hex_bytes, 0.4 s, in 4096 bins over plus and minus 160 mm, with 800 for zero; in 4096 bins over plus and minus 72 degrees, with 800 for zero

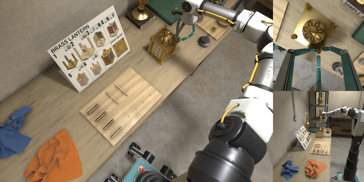R 322 859 682, -1 100 -1, 68 1 73, 30, tips 0 -21 200, 19 11 199, -18 11 200. Base. Camera 1808, 8 93 37, 100 -9 0

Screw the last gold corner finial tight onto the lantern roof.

8018004A4800800800B3580075380088D84B801768851801800800800
